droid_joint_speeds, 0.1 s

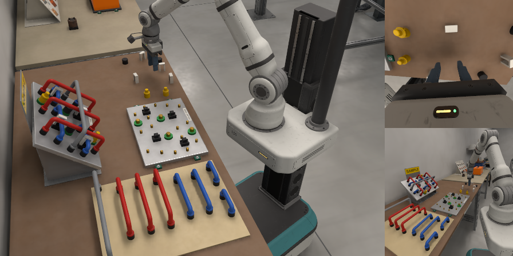R joints 73 31 99 1 51 -63, 224 -519 62, 1 1 -100, -17 -99 -1, 41. Torso joints 453. Base. Camera 1025 784 978, -47 -60 -64, -79 62 0

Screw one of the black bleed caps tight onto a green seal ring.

[0.35, 0.25, -0.46, 0.00, 0.20, -0.49, 0.62, 0.000, 0.000, 0.000, 0.00]
